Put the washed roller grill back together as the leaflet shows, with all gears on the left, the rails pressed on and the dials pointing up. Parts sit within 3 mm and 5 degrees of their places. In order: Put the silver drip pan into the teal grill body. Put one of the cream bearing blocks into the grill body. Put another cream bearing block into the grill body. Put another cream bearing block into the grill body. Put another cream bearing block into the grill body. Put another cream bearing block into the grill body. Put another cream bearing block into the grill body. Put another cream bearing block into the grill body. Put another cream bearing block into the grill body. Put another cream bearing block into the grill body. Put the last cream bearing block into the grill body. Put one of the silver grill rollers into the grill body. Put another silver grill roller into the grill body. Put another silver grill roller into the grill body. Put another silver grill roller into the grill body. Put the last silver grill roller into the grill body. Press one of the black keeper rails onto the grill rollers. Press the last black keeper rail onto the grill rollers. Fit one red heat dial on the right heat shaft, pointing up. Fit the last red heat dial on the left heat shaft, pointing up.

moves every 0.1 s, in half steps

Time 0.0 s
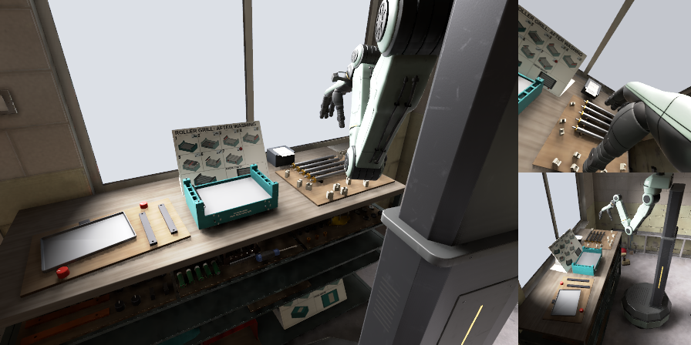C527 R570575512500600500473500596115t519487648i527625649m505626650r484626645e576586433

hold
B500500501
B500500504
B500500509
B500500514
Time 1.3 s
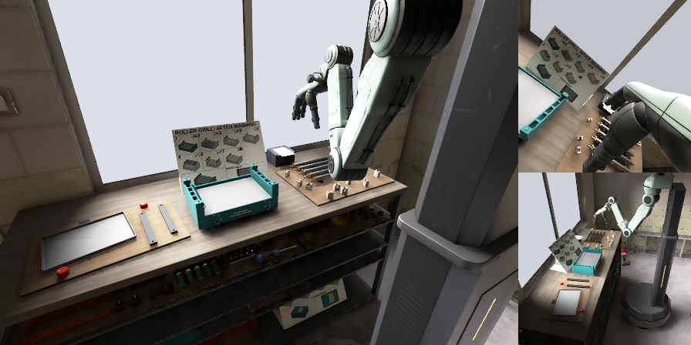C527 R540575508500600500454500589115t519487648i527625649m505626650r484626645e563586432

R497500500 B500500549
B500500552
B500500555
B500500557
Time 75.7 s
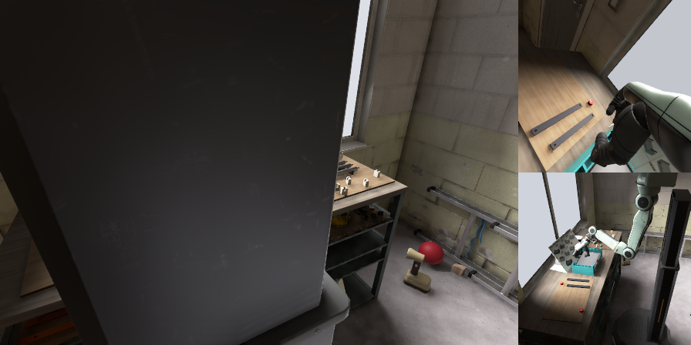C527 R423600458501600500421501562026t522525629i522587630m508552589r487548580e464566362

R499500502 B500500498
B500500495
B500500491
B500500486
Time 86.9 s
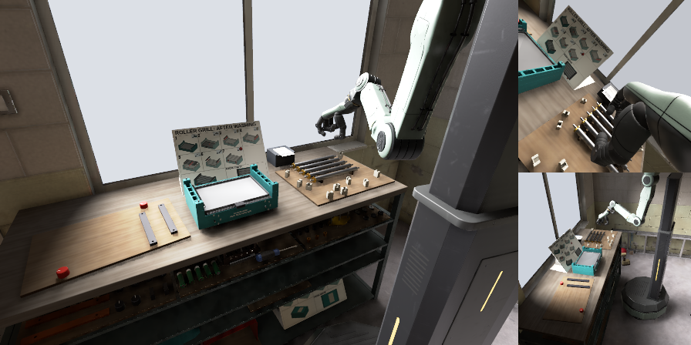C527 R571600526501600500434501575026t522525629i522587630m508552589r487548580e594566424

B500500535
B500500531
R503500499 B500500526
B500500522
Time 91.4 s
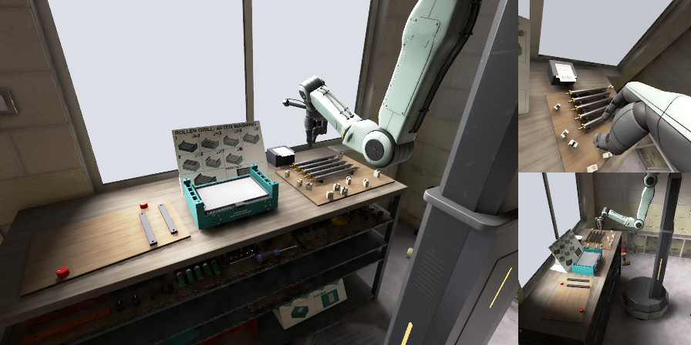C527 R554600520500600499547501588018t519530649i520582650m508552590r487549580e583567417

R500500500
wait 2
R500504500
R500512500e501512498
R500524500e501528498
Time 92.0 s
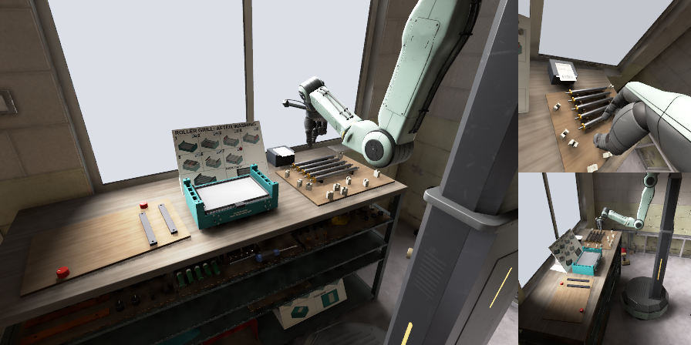C527 R554602519500600499547501588018t519530649i520582650m508552590r487549580e583568417

R500536500e501538498
R500546500e502540497
R500550500e502540497
R500544500e501540498
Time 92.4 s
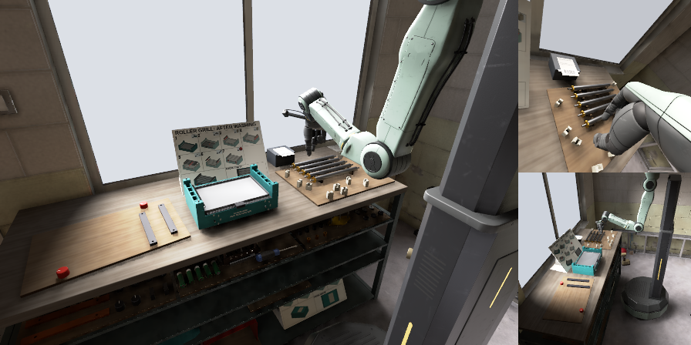C527 R554612519500600499547501588018t519530649i520582650m508552590r487549580e583577417

R500540500e501540498
R500538500e501540498
R501540498e501540498
R500538500e500540500
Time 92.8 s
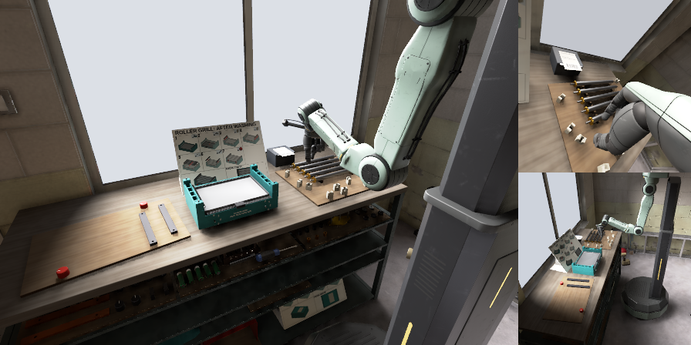C527 R554621519500600499547501588018t519530649i520582650m508552590r487549580e583586416

R500538500e500540500
R500538500e500540500
R500540500e501540498
R500538500e500540500
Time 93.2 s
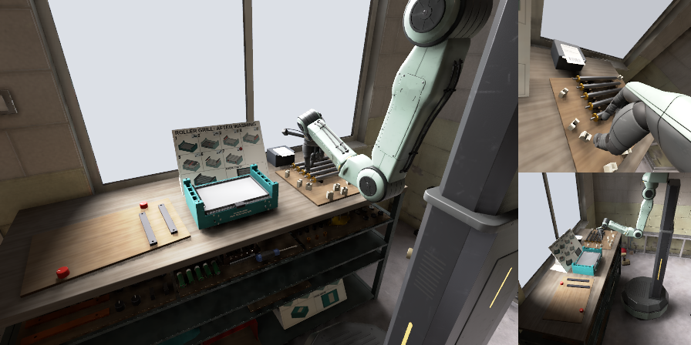C527 R554630519500600499547501588018t519530649i520582650m508552590r487549580e583594416

R500538500e500540500
R500538500e500540500
R500540500e501540498
R500536500e500540500
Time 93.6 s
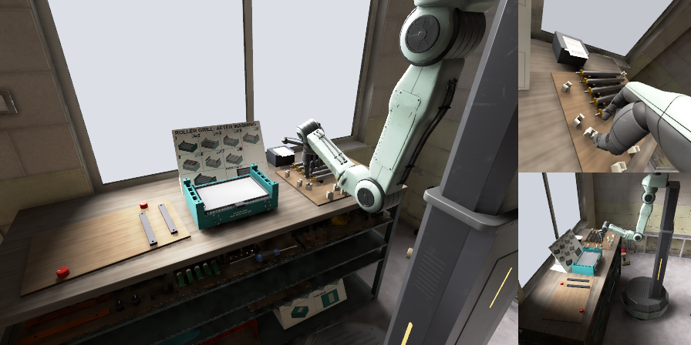C527 R554638519500600499547501588018t519530649i520582650m508552590r487549580e583603416

R500526500e499538502
R500512500
hold
hold
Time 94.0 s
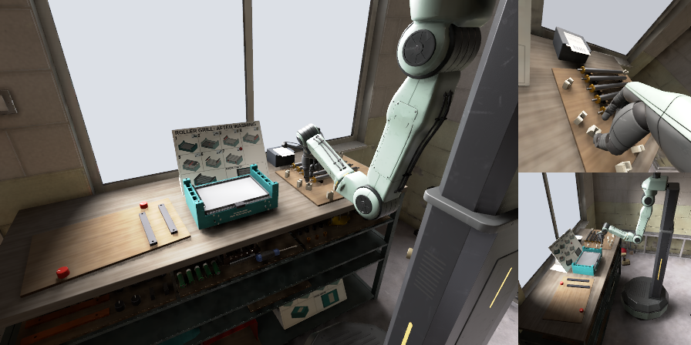C527 R554642519500600499547501588018t519530649i520582650m508552590r487549580e583608417

hold
hold
R503508502
R506518502
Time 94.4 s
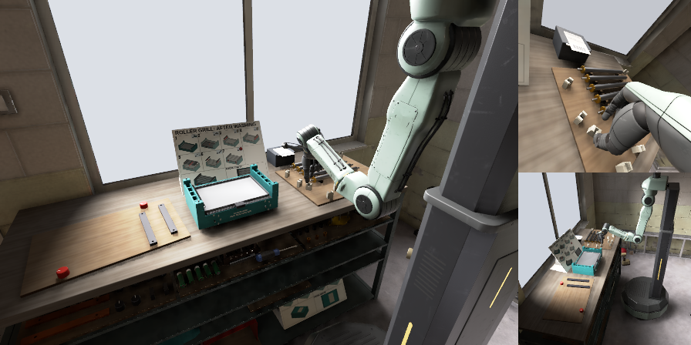C527 R554643520500600499547501588018t519530649i520582650m508552590r487549580e583608417

R509528502
R509534502500498500500
R503530502
R499524502
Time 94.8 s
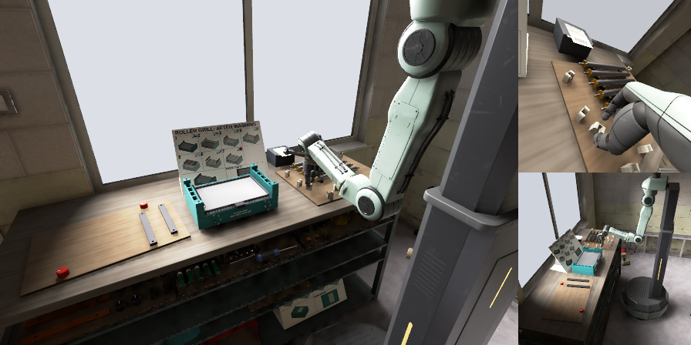C527 R556650520500600499546501589018t519530649i520582650m508552590r487549580e584608415

R497518500
R498514499
hold
hold
hold
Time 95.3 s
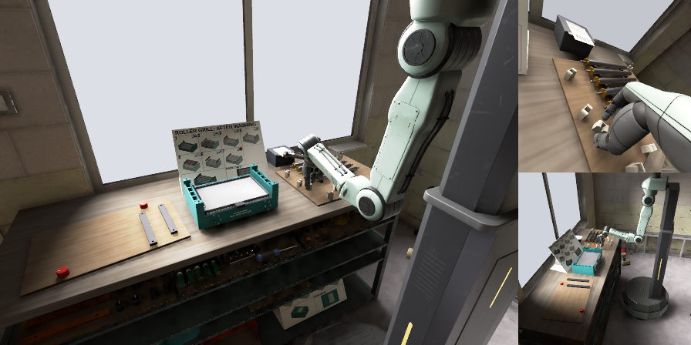C527 R555652520500600499546501589018t519530649i520582650m508552590r487549580e584609415

R500500497t500504500i500497500
Rt500505500i500495500
Rt500505500
Rt500504500i501495500
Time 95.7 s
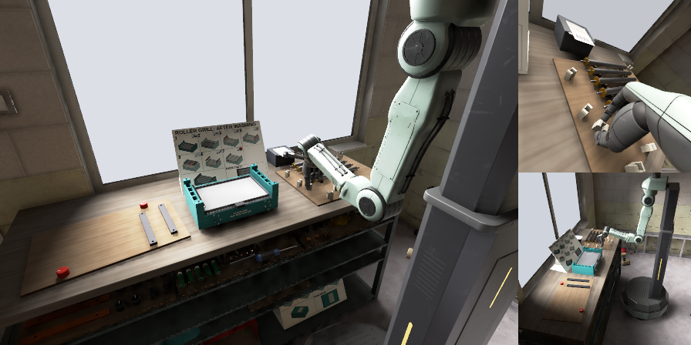C527 R555652520500600499546501589011t519535649i520578650m508552590r487549580e585609414

Rt500504500i501495500
Ri501495500
Rt500504500i500495500
Rt500504500i500495500
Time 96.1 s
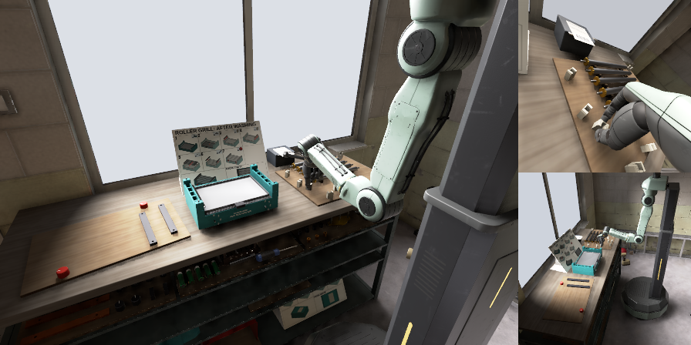C527 R555652520500600499546501589003t520539649i521571650m508552590r487549580e585609414

Rt500504500i500495500
Rt500500499i500499500
Rt501504499i501496499m500500499r500500499
Rt501508498i502492497m500499496r500500496
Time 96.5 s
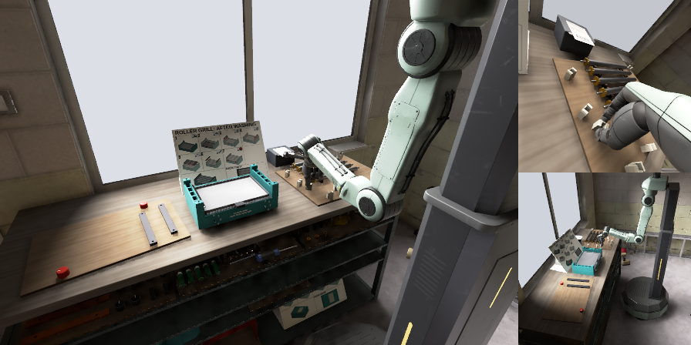C527 R555652520500600499546501589001t520540648i522570650m508552589r487549579e585609414

Rt501509498
Rt501509497i501491497m500500496r500500496
Ri501493498m500500496r500500497
Rt501509498m500500496r500500497
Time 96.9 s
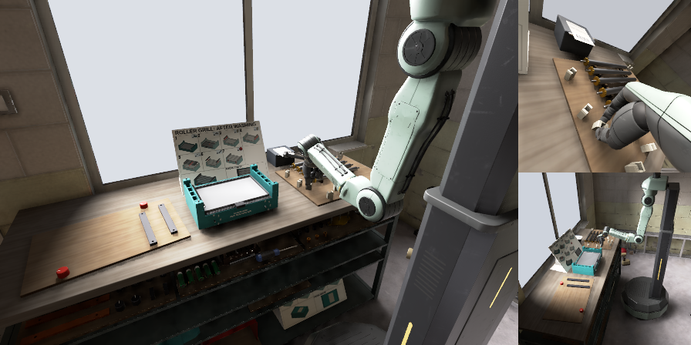C527 R555652520500600499546501589000t520542648i522568650m508552584r487549574e585609414

Rm500500496r500501497
hold
R499502502m500500496r500501497
hold
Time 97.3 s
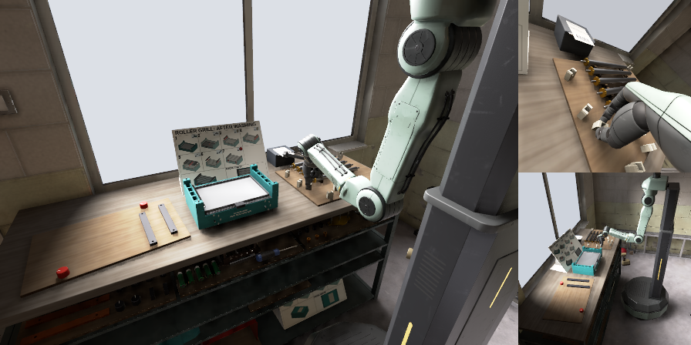C527 R555652520500600499546501589000t519542648i522569650m508552579r487550570e585609415

Rm500501497r500501497
hold
hold
R500498500t502508498m500501499r500501499
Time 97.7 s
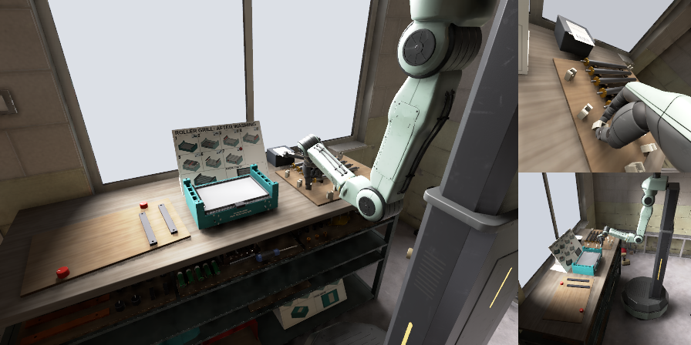C527 R555652520500600499546501589000t519542648i522568650m508553577r487551568e584609415

R500490500
R497478500500498500500t501506498i500493498m500501499
R496468499502494501500t501503499i500496499m500500501r500500501
R492452497500488500500t501502499i500497499m500499503r500499502
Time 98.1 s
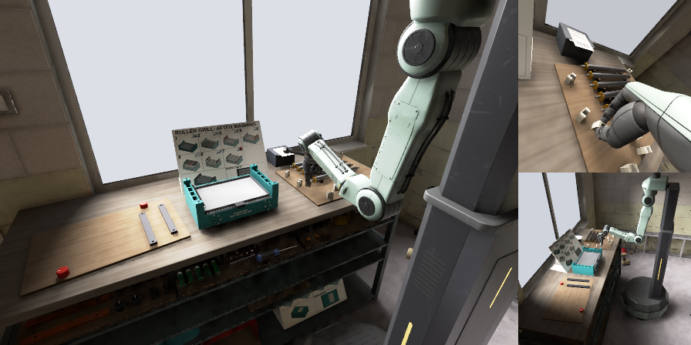C527 R554646519500600499543501590000t520543648i522568650m508554577r486552568e584609415

R486442495500480500500m500499504r500499503
R479444494500472500500r500499503
R476452492500470500500t500504499i500496499
R469460491500468500500t500505499i500495499
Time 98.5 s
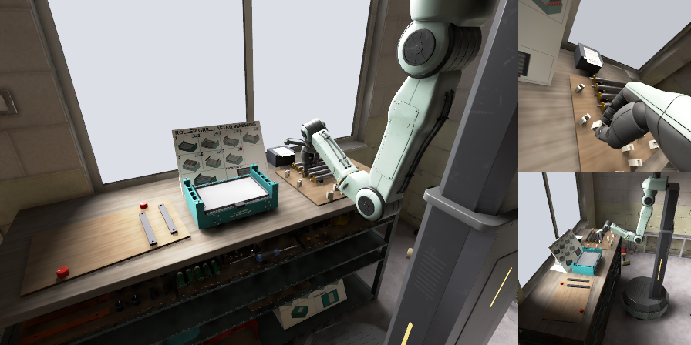C527 R549634518500600500523500597000t521543648i522568650m508553580r487550571e584608415

R463466489500466500500t500504499i500496499r500500499
R459470491500468500500t500503500i500497499r500499500
R456470492499468502500m500500501r500500501
R458468493499466502500r500500501
